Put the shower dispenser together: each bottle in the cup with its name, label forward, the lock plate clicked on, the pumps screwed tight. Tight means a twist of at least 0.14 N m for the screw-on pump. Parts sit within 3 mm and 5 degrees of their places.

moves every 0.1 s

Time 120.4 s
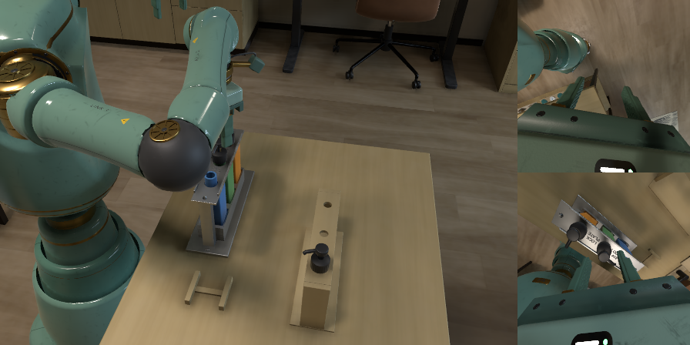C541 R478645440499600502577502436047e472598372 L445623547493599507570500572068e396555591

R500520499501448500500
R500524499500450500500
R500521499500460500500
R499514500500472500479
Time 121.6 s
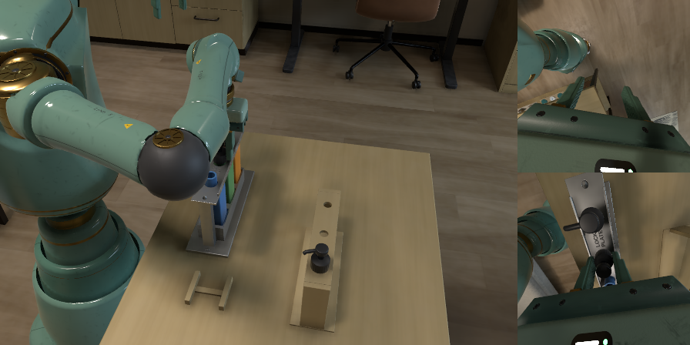C541 R480655440498600502598502481031e471601371 L444623547493599507570500572068e396555591

R500502499500554501500
R500502500500555501500
R499502500500555501500
R499502500500556500500
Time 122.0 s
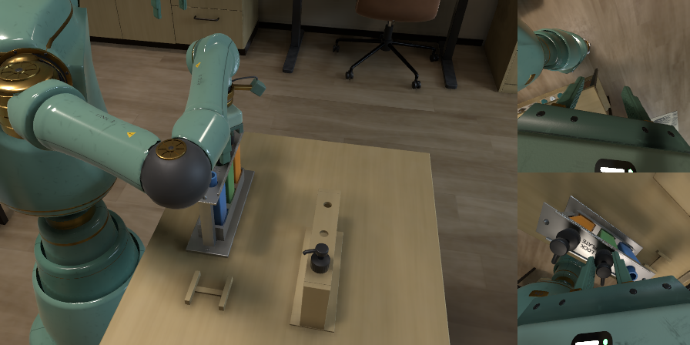C541 R477655440500600503556502417031e472605371 L445623547493599507570500572068e396555591

R499502500500556500500
R499502500500555501500
R499502500500555501500
R499502500500556501500
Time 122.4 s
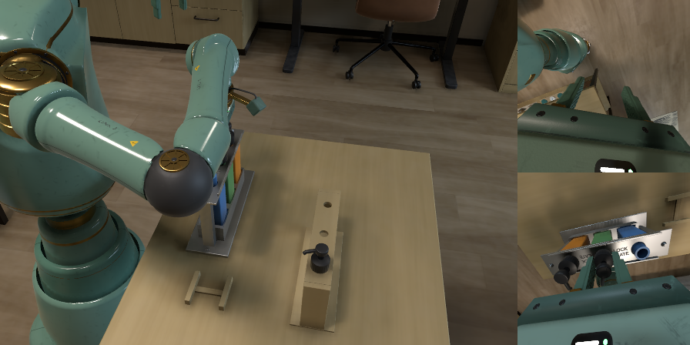C541 R475655442501600502481502402031e472610371 L445623547493599507570500572068e396555591

R500501500500556500500
R500501500500555500500
R500502500500555500500
R500502500500556500500
